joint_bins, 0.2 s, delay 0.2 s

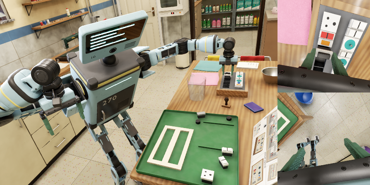R joints 164 68 -96 111 -60 115 -130, 380 -359 337, 0 0 -100, 0 -100 0, 110. L joints 129 91 -98 66 89 -91 -88, 363 742 92, -1 1 -100, 89 46 0, 44. Torso joints 366. Base. Camera 1068 -480 757, -73 49 -48, 62 77 -16

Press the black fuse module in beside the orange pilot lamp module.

128 128 128 128 128 128 128 255 125 128 126 128 130 133 128 78 128 128 128 128
